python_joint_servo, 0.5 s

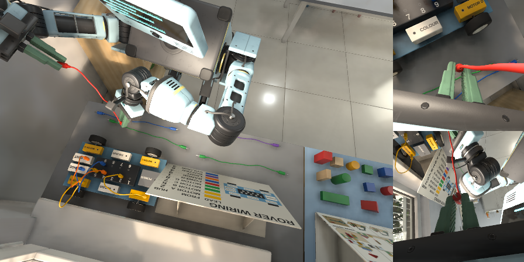R joints 161 38 -65 72 138 -103 148, 490 -169 1152, -6 71 -71, -100 -9 0, 11. L joints 144 9 -82 109 78 -83 70, 481 -92 850, 42 -29 -86, -54 -84 2, 12. Torso joints 181. Base. Camera 713 252 1565, -38 -9 -92, -34 94 5
right.servo_j([2.803, 0.672, -1.131, 1.250, 2.414, -1.791, 2.590])
right.gripper.move(0.011)
left.servo_j([2.507, 0.150, -1.432, 1.909, 1.353, -1.453, 1.229])
left.gripper.move(0.012)
torso.move(0.181)
base.move(0.000, 0.000, 0.000)

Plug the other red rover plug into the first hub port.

right.servo_j([2.733, 0.772, -1.116, 1.332, 2.410, -1.793, 2.546])
right.gripper.move(0.000)
left.servo_j([2.500, 0.268, -1.303, 1.884, 1.555, -1.516, 1.341])
left.gripper.move(0.000)
